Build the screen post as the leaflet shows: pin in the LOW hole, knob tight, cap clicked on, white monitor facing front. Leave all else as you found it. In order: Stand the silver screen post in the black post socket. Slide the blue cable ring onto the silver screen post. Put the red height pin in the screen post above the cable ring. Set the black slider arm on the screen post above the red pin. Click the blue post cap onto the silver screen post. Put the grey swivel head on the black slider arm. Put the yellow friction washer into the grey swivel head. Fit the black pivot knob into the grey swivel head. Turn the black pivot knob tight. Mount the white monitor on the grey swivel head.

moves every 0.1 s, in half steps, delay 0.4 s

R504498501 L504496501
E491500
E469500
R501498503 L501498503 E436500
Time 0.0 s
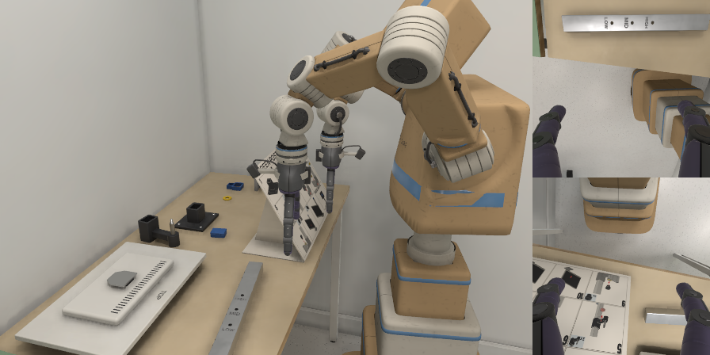C520 R540619530502600499484499401126t500426646i500574647e552530580 L510603453502600501515499599126t500575646i500426647e555513422

E404500
E378499
E363499
E361499
E371500
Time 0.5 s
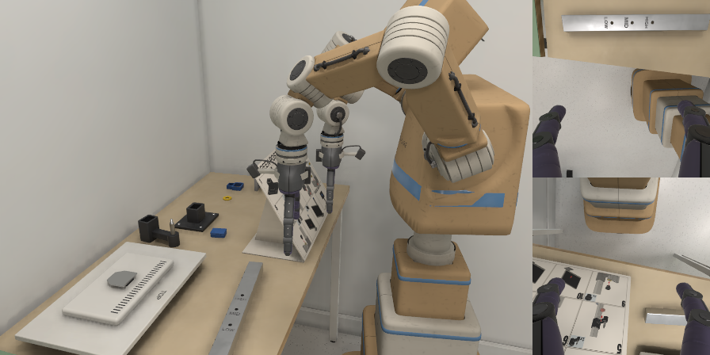C520 R540619530502600499484499401126t500426646i500574647e552530580 L510603453503600501515499599126t500575646i500426647e555513422

E395500
E429500
hold
hold
hold
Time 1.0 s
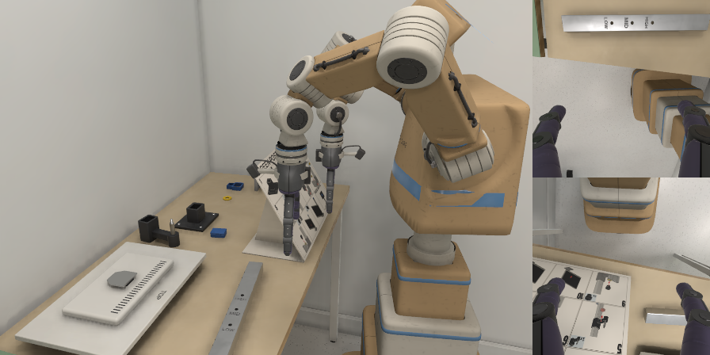C520 R540619530502600499484499401126t500426646i500574647e552530580 L510603453503600501515499599126t500575646i500426647e554513422

hold
hold
hold
hold
R504496502 L504494502
R504490502e496500501 L504488502e500490506
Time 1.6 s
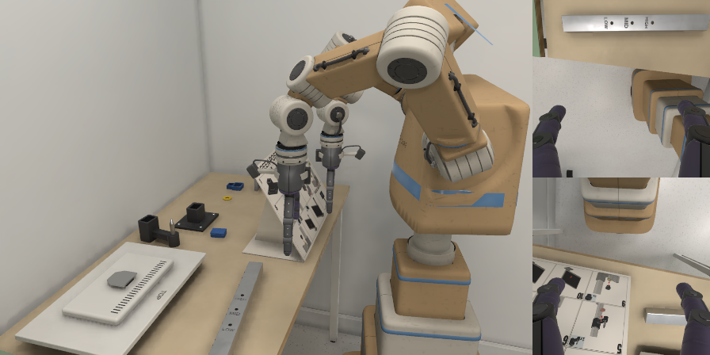C520 R540619530502600499484499401126t500426646i500574647e552530580 L510603453503600501515499599126t500575646i500426647e554513422

R501480502e493498501 L504480502e501478510
R501472502e493490501 L501474502e501470510
R504468502e494482500 L501466502e499464508
R504460502e494474500 L503458500e500460506
R504452502e497470500 L504452502e500458503
R501448502e497468500 L503448503e500458503
R501450502e497466500 L503450503e498458504
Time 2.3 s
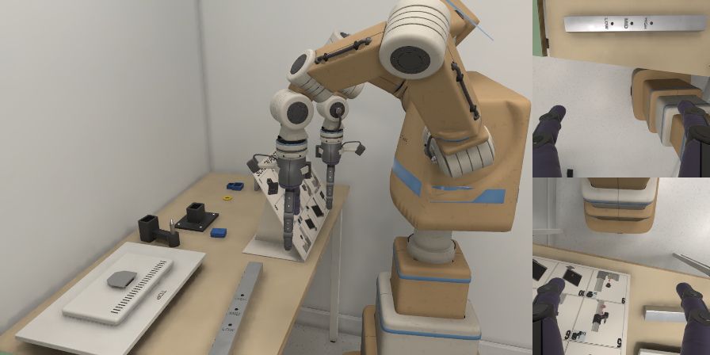C520 R540616530502600499484499401126t500426646i500574647e551528581 L510599453503600501515499599126t500575646i500426647e555509423

R503456503e499466498 L504454502e497460503
R504458502e499466498 L503456500e497460503
R504458502e499466498 L501456502e497462503
R504460502e499468498 L503460503e496464501
R501458502e499468498 L504458502e497462503
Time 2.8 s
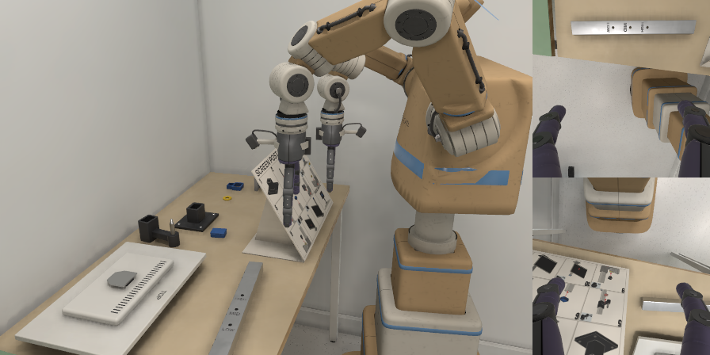C520 R540605530502600499484499401126t500426646i500574647e551520581 L510588453502600501515498599126t500575646i500426647e556497424

R501458502e499468498 L504458502e497462503
R504460502e499468498 L503458503e496464501
R504460502e499468498 L503460503e496464501
R503460503e497468500 L503460500e496462501
R503458503e497466500 L503456500e497460503
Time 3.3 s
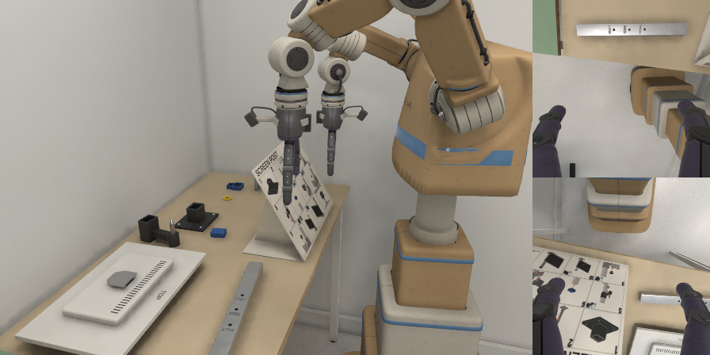C520 R540592530502600499484499401126t500426646i500574647e550510581 L510576453503600501515499599126t500575646i500426647e557486424

R503458503e499466498 L503456503e497462503
R504458502e499466498 L503458503e497462503
R504460502e497468497 L504460502e496464501
R503460500e497468497 L504460502e496464501
R503458500e499466498 L503456503e496462501
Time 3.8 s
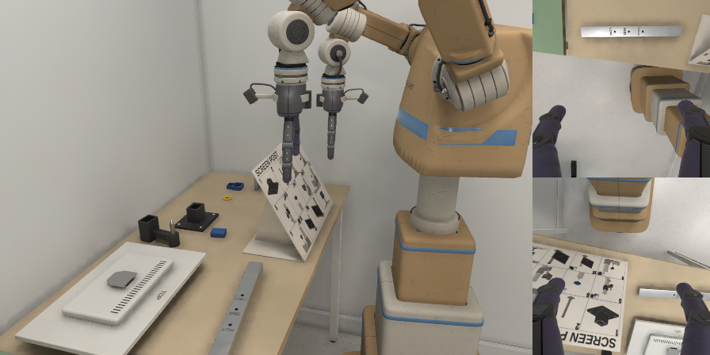C520 R540582530502600499484499401126t500426646i500574647e550501581 L510565453502600501515499599126t500575646i500426647e557475424

R503456503e499466498 L503456503e495460504
R503458503e497466500 L504458502e494460502
R503458503e499464498 L504456502e496460501
R504456502e499462498 L504454502e497460503
R504458502e499466498 L503458503e495462504
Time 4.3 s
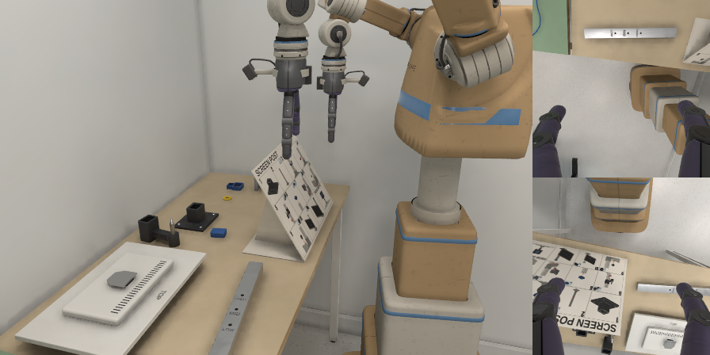C520 R540571530502600499484499401126t500426646i500574647e549491581 L510554453502600501515499599126t500575646i500426647e557465424

R504458502e499468498 L503458503e495462504
R504460502e499468498 L504458502e496464501
R503460503e499466498 L504458502e496462501
R503456503e499462498 L503456503e494460502
R504460502e499462498 L503460503e494462502
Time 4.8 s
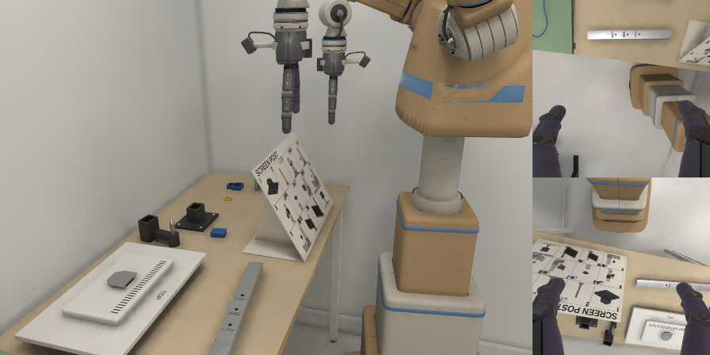C520 R540560530502600499484499401126t500426646i500574647e549481581 L510543453502600501515499599126t500575646i500426647e557453424

R504464502e499464498 L504462502e493464501
R504470502e499468498 L504470502e492468499
R503478503e499478498 L503478503e493478501
R503488503 L504486502e494490502
L504492502
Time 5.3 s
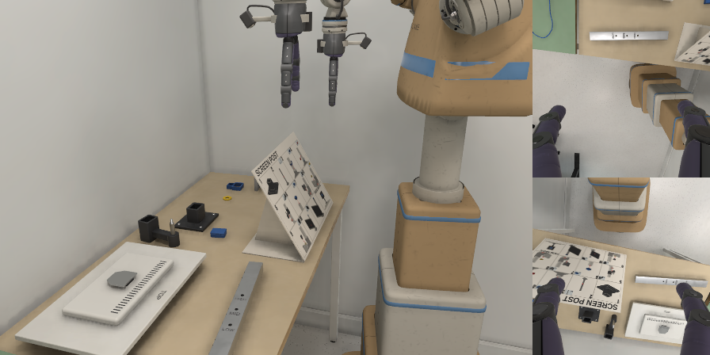C520 R540549530502600499484499401126t500426646i500574647e549471581 L510532453502600501515499599126t500575646i500426647e556442424

hold
hold
hold
B501502502
B506509510
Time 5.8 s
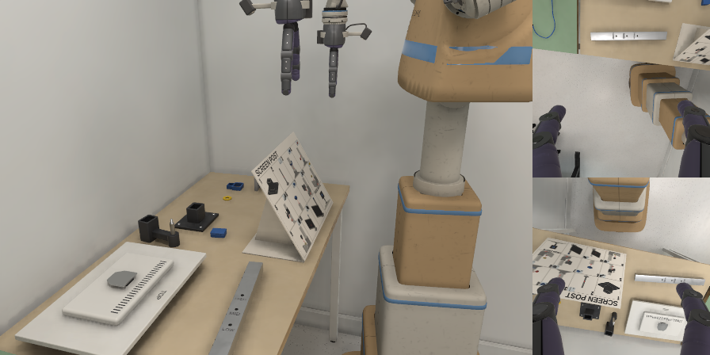C520 R540545530502600499484499401126t500426646i500574647e548467581 L510528453503600501515499599126t500575646i500426647e556437423

B512519521
B518528531
B523537541
B528546550
R504496495 B530551555
B532553558
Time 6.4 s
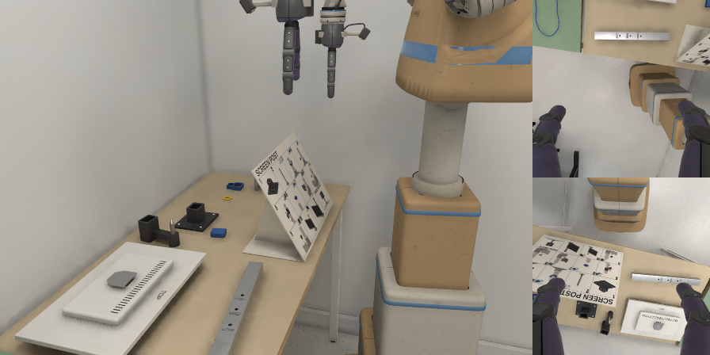C520 R539544527502600498487499401126t500426646i500574647e543467575 L510527450502600501513499599126t500575646i500426647e556437418

B532555559
B532554558
B529549553
B526542546
B521535538
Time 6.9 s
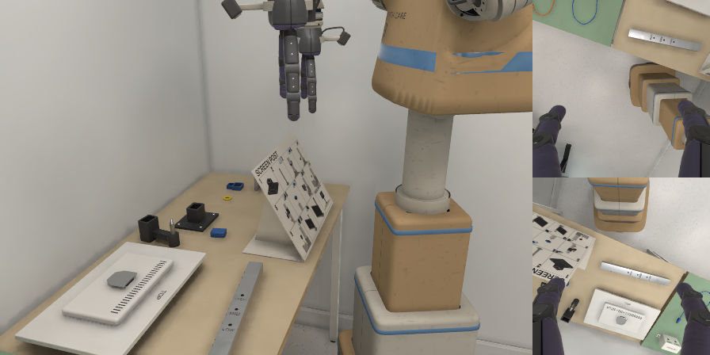C520 R520544487502600499506499400126t500426646i500574647e517466539 L507528405502600502493499600126t500575646i500426647e559437387

B515525527
B510515516
hold
hold
hold
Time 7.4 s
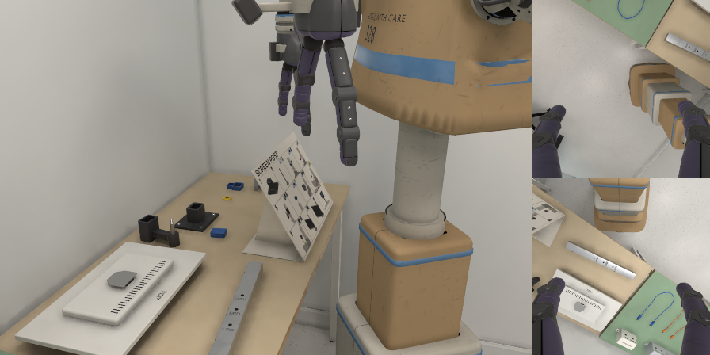C520 R511544447502600500525499403126t500426646i500574647e498466499 L514528364502600502474498597126t500575646i500426647e568437356

hold
hold
hold
hold
hold
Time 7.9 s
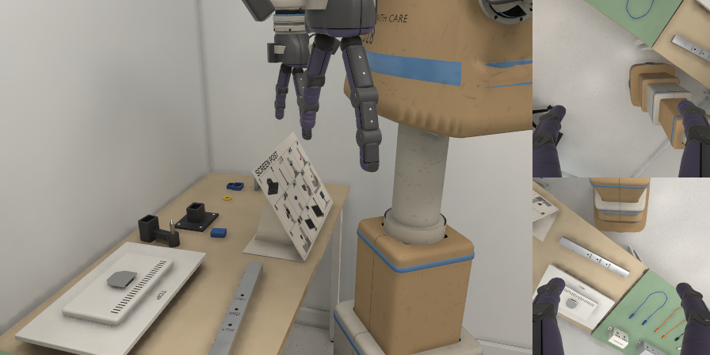C520 R510544443502600500528499404126t500426646i500574647e496466492 L516527360502600502472499596126t500575646i500426647e570437352

L502496506
R503506503e501508498 L503504503e494510502
R502522501e503524497 L502520501e496524501
R502536501e501538498 L502536501e494538502
R503542503e499544498 L503542503e494544500
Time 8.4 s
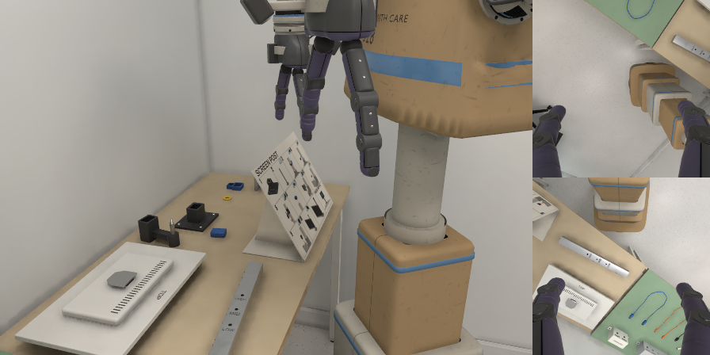C520 R510544442502600500528499404126t500426646i500574647e496466492 L515528359502600502472499596126t500575646i500426647e570437352

R501542504e499546498 L503542505e494544500
R501530504e500538500 L501530504e497538503
R502518506e502524499 L501518504e497528503
hold
R503498503 L503496503
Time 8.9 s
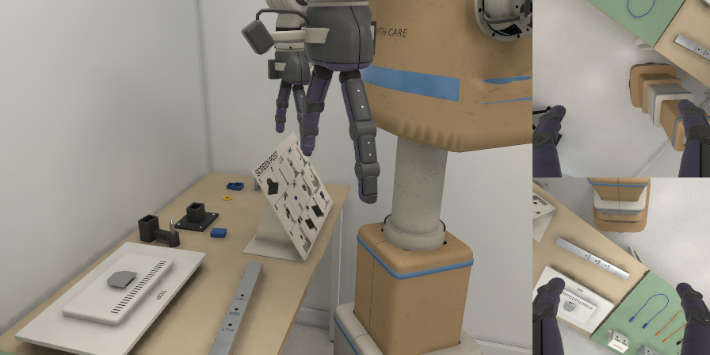C520 R511552442502600500528499404126t500426646i500574647e496474492 L515536359502600502472499596126t500575646i500426647e569444352

hold
hold
Rt500501500i500499500
R500502506498498501500t500512500i500488500
R498510509499496502500e497496505
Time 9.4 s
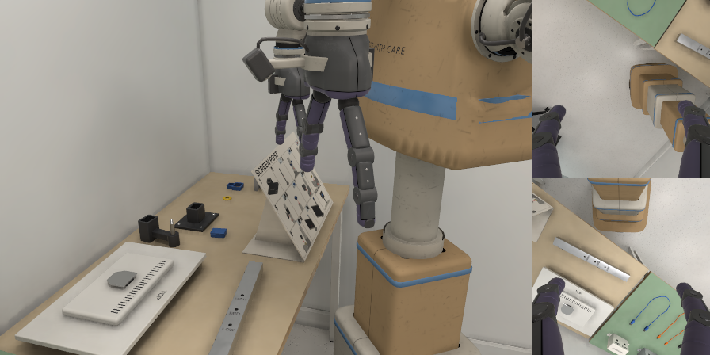C520 R510557442502600500528499404126t500426646i500574647e496479492 L515540359502600502472499596126t500575646i500426647e570449352

R495520514497492503500t500510499i500490499e494496510
R492530517495488503500t500507499i500490499e490498517
R485544523493482506500t500506500i500489500e481512522
R480554526491478506500t500505500i500488500
R477566531490476509500t500506500i500488500
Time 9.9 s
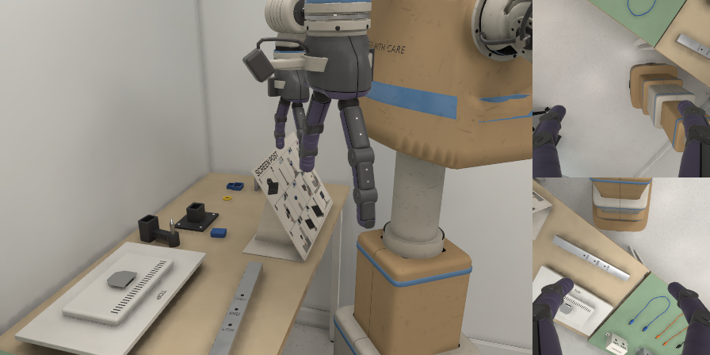C520 R510559443501600499530499405109t500437646i500562647e496479493 L515540359502600502472499596126t500575646i500426647e570449352

R474574536488472509500t500507500i500490500
R474576536488472509500t500508500i500495500
R476574533489472511500t500508500i500497500
R475572531489472511500t500504500i500499500
R475574531488472509500t500504500i500486498e477554547
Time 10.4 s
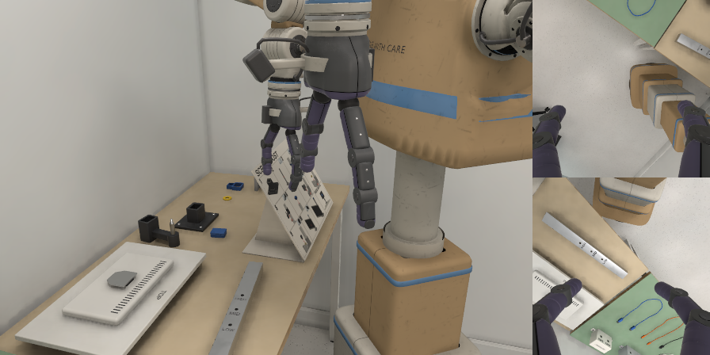C520 R504574449496600492548495412082t500447646i500545647e490484499 L515540359502600502472499596126t500575646i500426647e570449352

R474574534488472509500t500501500i500499500e480554555
R472570536488472509500t500504500i500496500e482556565
R472572536488472509500t500502500i500506501e488562570
R474574534487472512500e493560568
R476574533487472512500e501568574
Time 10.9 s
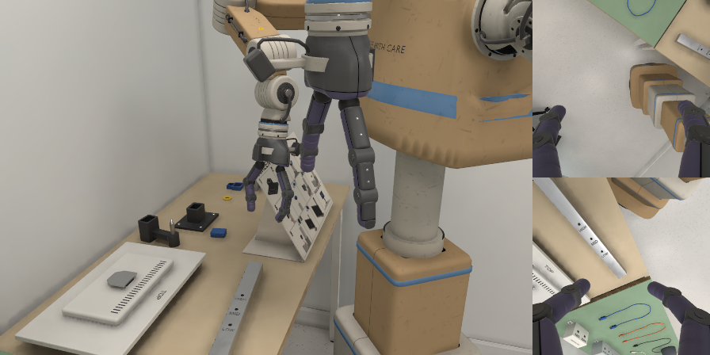C520 R498594457491598481568492428067t500455646i500539646e483498510 L515540359502600502472499596126t500575646i500426647e570449352

R472574534486472510500e510576584
R472574534486472510500e520580584
R470574535487470512500e525570572
R473570532489472511500e527560553
R478558525490476509500e527552538
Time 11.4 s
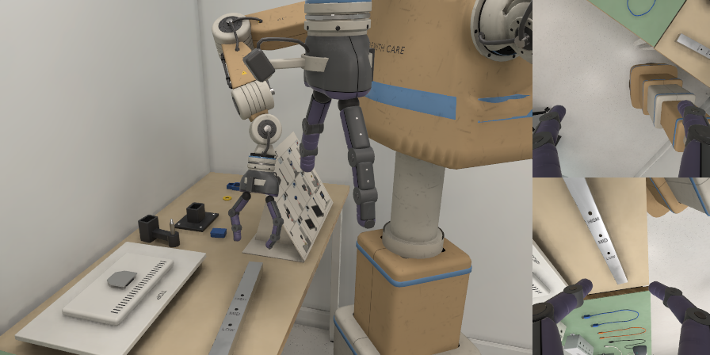C520 R489617466489594467587493452066t500458646i500541647e480515528 L515540359502600502472498596126t500575646i500426647e570449352

R482546519489482507500e523540523
R487536514491486506500
R490524509495490503500
R496514507497494503500
R499504504
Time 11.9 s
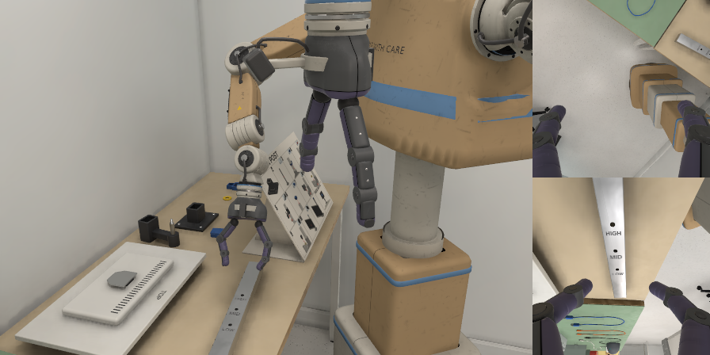C520 R482636474491589456597497475066t500458646i500541647e487533544 L515540360502600502472499596126t500575646i500426647e570450352

hold
hold
R502498499
hold
R502502499
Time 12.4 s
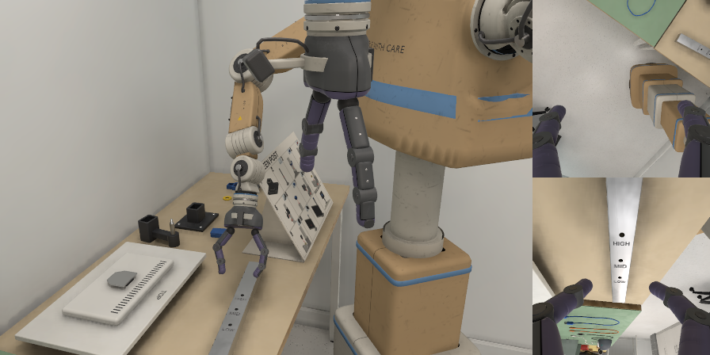C520 R480641476492588452598499482066t500458646i500541647e489537546 L515540359502600502472499596126t500575646i500426647e570449352

R501510498
R501520496
R501532496e517534487
R500542494500500500500e522542482
R502548491
R499550490
R499548490
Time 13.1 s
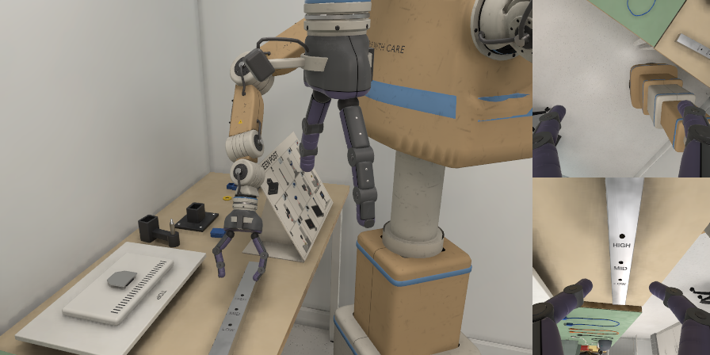C520 R480644475492587452598499482066t500458646i500541647e490539544 L515540359502600502472499596126t500575646i500426647e570449352

R500542492
R501536496
R501526498
R502514499
hold
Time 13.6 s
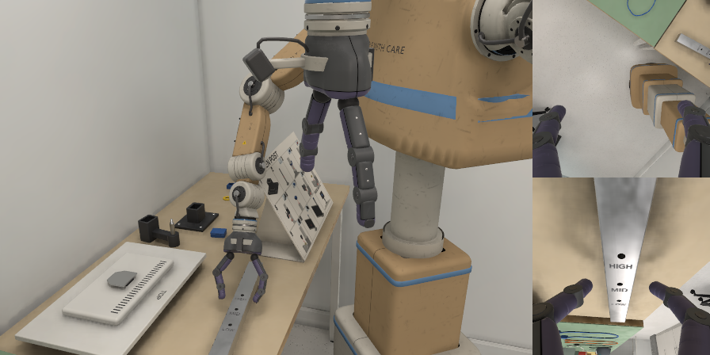C520 R480657472492587452598499482066t500458646i500541647e497550536 L515540359502600502472499596126t500575646i500426647e570449352

R502498501
hold
hold
hold
hold
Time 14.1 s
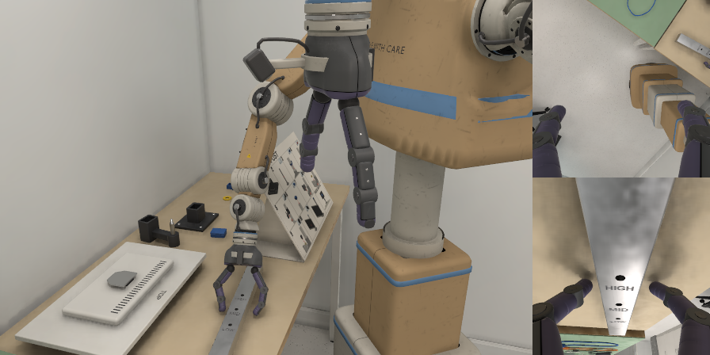C520 R480664471492587452598499482066t500458646i500541647e501555531 L515540359502600502472499596126t500575646i500426647e570449352

hold
R503494503
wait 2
R501498502
Rt500505500i500495500
hold
Rt500505500i500495500
Rt500505500i500495500
Rt500505500i500495500
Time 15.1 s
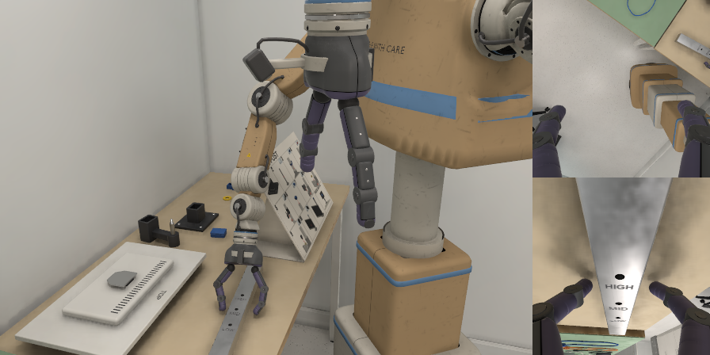C520 R480664471492587452598499482066t500458646i500541647e501555531 L515540359502600502472499596126t500575646i500426647e570449352

Rt500505500i500495500
Rt500505500i500495500
Rt500505500i500495500
Rt500505500i500494500
Rt500500499i500494500
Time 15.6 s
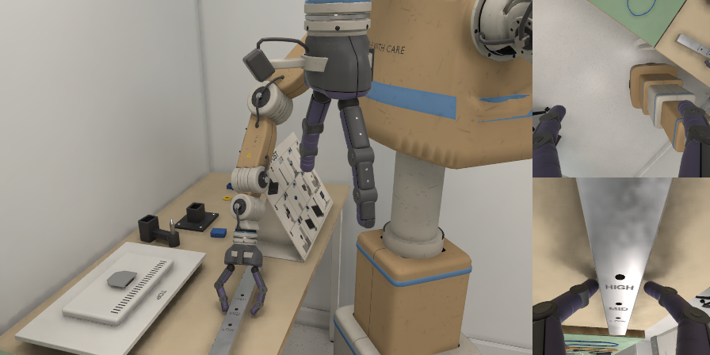C520 R480664471492588452598499482051t500466646i500534647e501555531 L515540359502600502472499596126t500575646i500426647e570449352

Rt500499500i500494500
Ri500498500
Rt500514497i500483494
Rt500527490i500467484
Rt500535484i500456474
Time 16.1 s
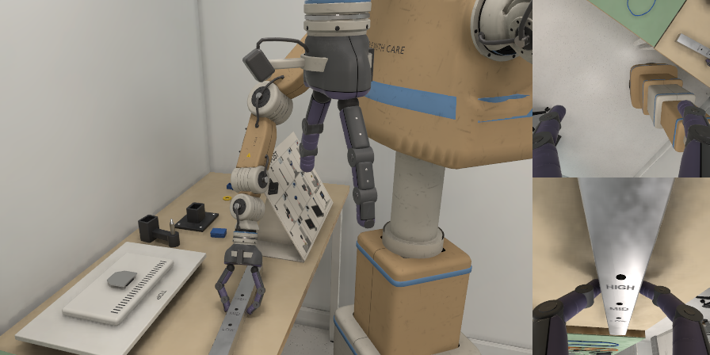C520 R479664471492588452598499482038t500471646i500526647e501555531 L515540359502600502472499596126t500575646i500426647e570449352

Rt500533485
Rt500533485i500455474
hold
hold
R502490501
R502482501
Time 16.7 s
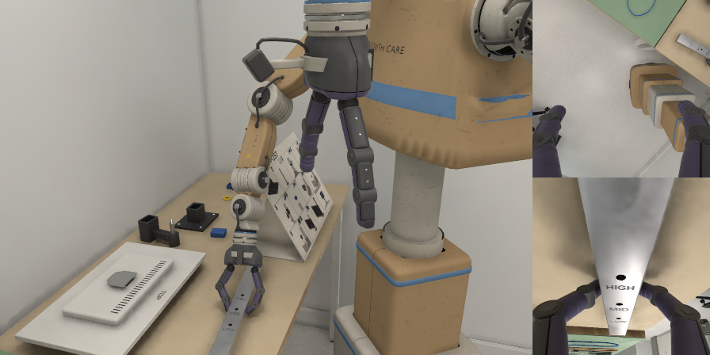C520 R479664471492588452598499482033t500474645i500523646e501555531 L515540359502600502472499596126t500575646i500426647e570449352

R498468501
R498456499
R496440501
R499434502
R498434501
R498438501e474458517
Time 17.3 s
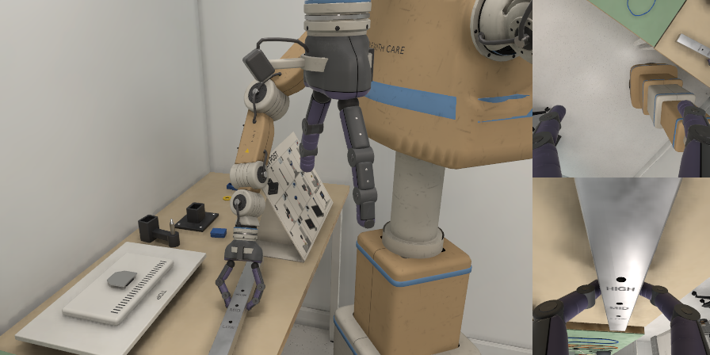C520 R479660471492588453598499481033t500474645i500523646e499553533 L515540359502600502472499596126t500575646i500426647e570449352

R499444502
R501454502
R501466502
R500476500
hold
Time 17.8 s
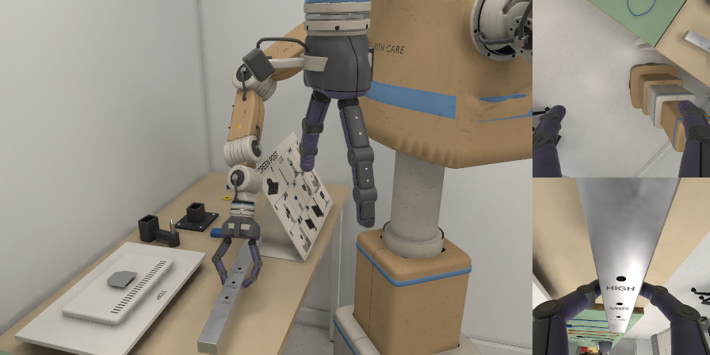C520 R478644471491588453598500481033t500474645i500523646e491542542 L515540359502600502472499596126t500575646i500426647e570449352

hold
hold
hold
hold
R502494499
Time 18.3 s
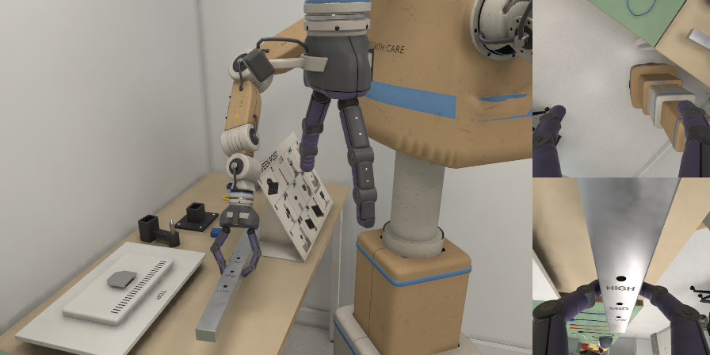C520 R478638472492588452598499482033t500474645i500523646e489537544 L515540359502600502472499596126t500575646i500426647e570449352

hold
hold
hold
R499492504
R498488507502498501500
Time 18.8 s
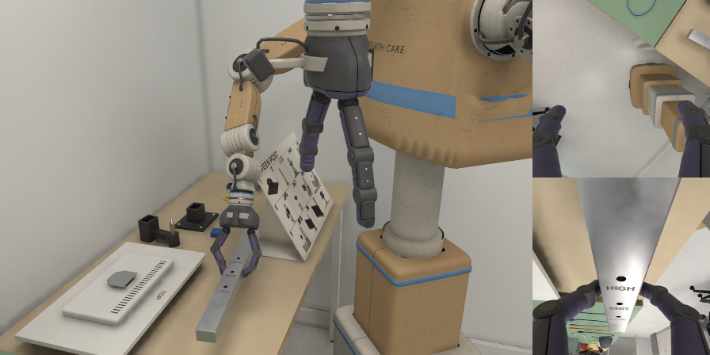C520 R478638471492588452598499482033t500474645i500523646e489537544 L515540359502600502472499596126t500575646i500426647e570449352

R494480510505494505500
R492472515510492506500
R487466520512492507500
R483458523515490508500
R481452528517486510500
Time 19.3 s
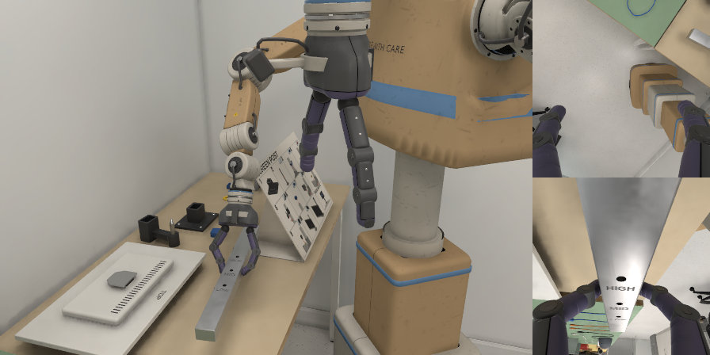C520 R477637472492588453599500483033t500474645i500523646e489536544 L515540359502600502472499596126t500575646i500426647e570449352

R479450530520484511500
R478450533520484511500
R478450533520486511500
R478448533520486513500
R476446533520484513500e488444485
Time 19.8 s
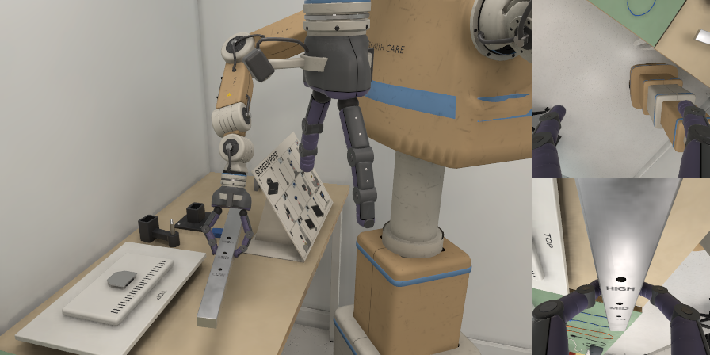C520 R473627478489593465599510494033t500474645i500523646e485527545 L515540359502600502472499596126t500575646i500426647e570449352

R475444531522484511500e489444482
R477444531522484511500e493452483
R479448530520486511500e495454489
R477448531520486513500
R478448533520484513500
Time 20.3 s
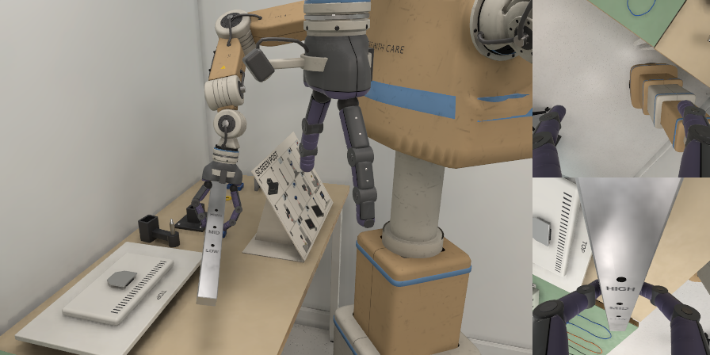C520 R465614488482596481597521511033t500474645i500523646e481513545 L515540360502600502472499596126t500575646i500426647e570449352

R478450535522484511500
R481454536522486511500
R481458538520486511500e502486506
R480460543520484511500
R479466547520484511500
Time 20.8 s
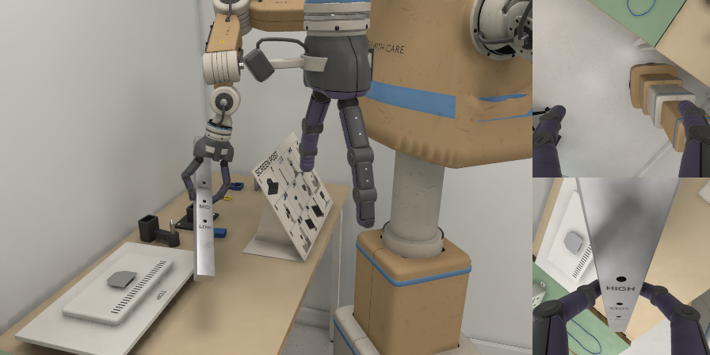C520 R459602495473596494592527528033t500474645i500523646e480501542 L515540359502600502472499596126t500575646i500426647e570449352

R477468554520486513500
R479472560520486513500
R480474563520484513500
R482476565522484513500
R483476560520486513500e508502529
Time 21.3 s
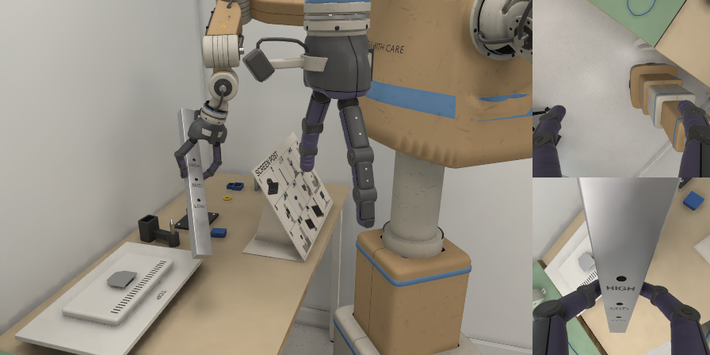C520 R453592507463593508584529546033t500474645i500523646e481494544 L515540359502600502472499596126t500575646i500426647e570449352

R483474558520486511500e509504533
R482476557520486511500
R482476557520486513500
R483476560520484513500
R483476560520484513500
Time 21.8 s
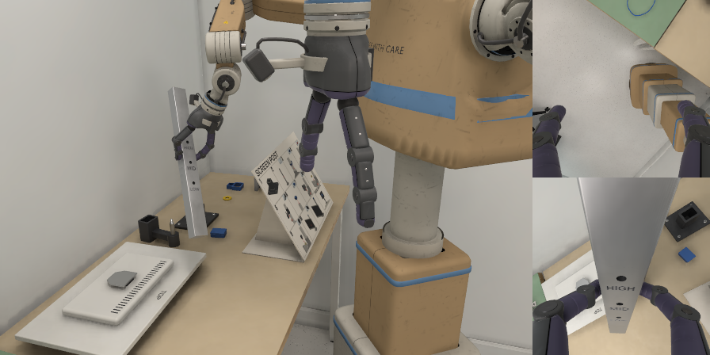C520 R447585523451585519572528563033t500474645i500523646e483492552 L515540360502600502472499596126t500575646i500426647e570450352

R484478562520486513500e520518551
R484478562520486511500e527526561
R488484563517486510500e536530571
R493488566515486510500e550534580
R496492569515488510500e568540585 Le492500502
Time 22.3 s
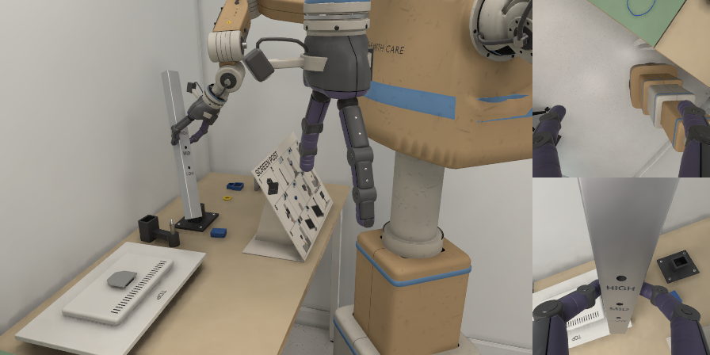C520 R441580540439575526559522578033t500474645i500523646e487491562 L515540360502600502472499596126t500575646i500426647e570450352

R497496573515488510500e584540589
R498498579513490511500e597532584
R504504576511490510500e599532567
R503500574511490510500e584520550
R502500570511490510500e564512531
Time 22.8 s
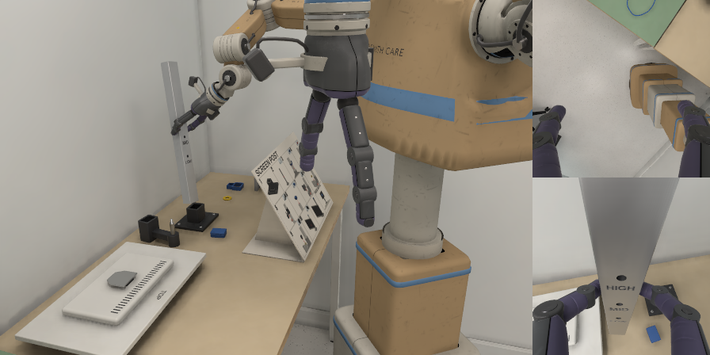C520 R436577560428563529546512588033t500474645i500523646e500500583 L515540360502600502472499596126t500575646i500426647e570450352

R504498567511490510500
R503498559510490508500
R503500549508490506500
R504500536506492507500
R505498526503496505500
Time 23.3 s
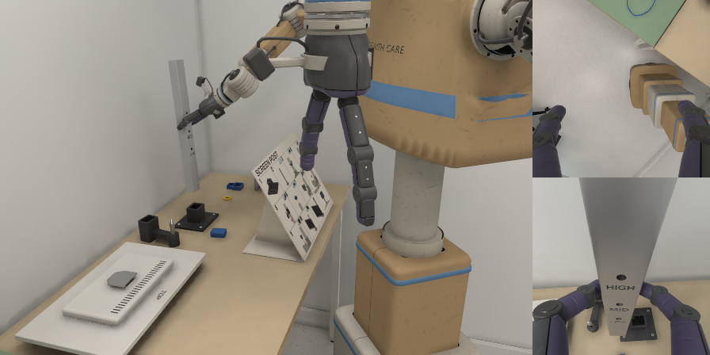C520 R436579579422555530539505592033t500474645i500523646e523507599 L515540360502600502472499596126t500575646i500426647e570450352

R504496514
R505496503501500502500
hold
R503494497
hold
